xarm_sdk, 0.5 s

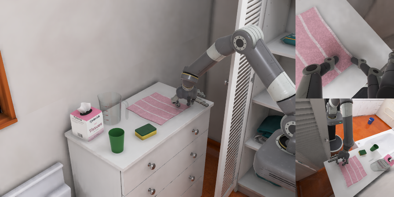R 718 -155 845, 34 -33 -88, -66 -75 3, 35, tips 0 -30 176, 30 125 157, 0 29 178, -30 125 157. Camera -212 1216 1816, 57 -65 -49, -76 -66 -1
arm.set_servo_cartesian([718.2, -155.4, 845.2, 177.9, -28.2, -40.1])
arm.set_gripper_position(197)
arm.move_thumb(0.0, -29.9, 175.5)
arm.move_index(30.3, 124.7, 156.8)
arm.move_middle(0.0, 28.6, 177.7)
arm.move_ring(-30.3, 124.9, 156.7)

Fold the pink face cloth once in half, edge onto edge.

arm.set_servo_cartesian([718.2, -155.2, 842.0, 177.6, -28.1, -40.0])
arm.set_gripper_position(122)
arm.move_thumb(0.0, -24.1, 175.5)
arm.move_index(30.3, 124.7, 156.9)
arm.move_middle(0.0, 21.2, 177.7)
arm.move_ring(-30.3, 124.8, 156.8)
